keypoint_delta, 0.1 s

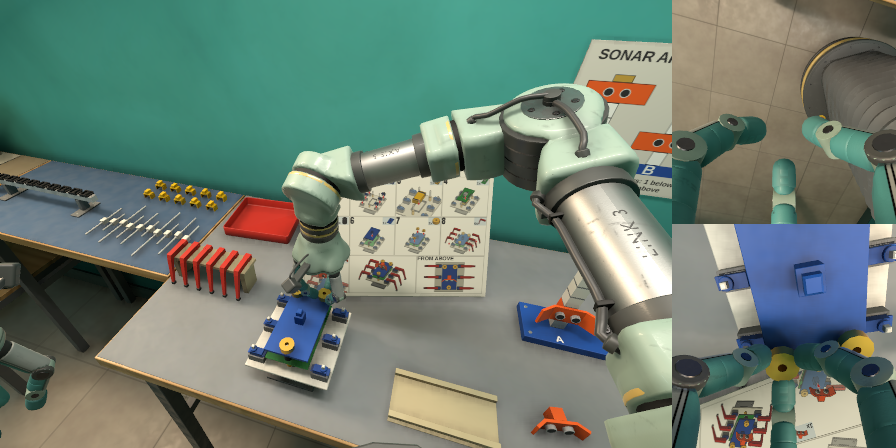R -21 478 406, 3 100 4, -55 -2 84, 19, tips 0 -19 146, 15 8 147, -14 8 146. L -354 377 156, 0 100 0, 88 0 47, 30, tips 0 24 147, 20 -12 146, -20 -11 146. Base. Head -13 38. Camera 602, 0 62 79, 100 0 0

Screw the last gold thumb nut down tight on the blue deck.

R500503500491500513508501487t500511495i491492495m509492495 L500500500504500502496500498t500501500i501499500m500500500 B500500500 E500500
